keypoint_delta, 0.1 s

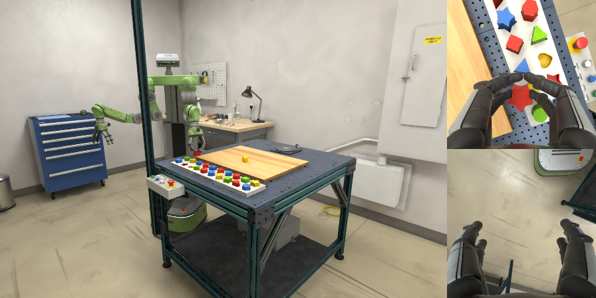R -936 434 1912, 0 100 0, 94 0 -35, 126, tips 18 -74 147, 18 74 147, -18 74 147, -18 -74 147. L -168 418 1560, 13 94 -31, -93 1 -36, 1, tips 18 11 143, 18 -6 141, -18 -21 146, -18 20 146. Base. Camera 523, 0 25 97, 100 1 0

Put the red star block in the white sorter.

R500500500500500500500500500 L453509468506499500497500498t500500500i500500500m500515494r500484494 B500500500
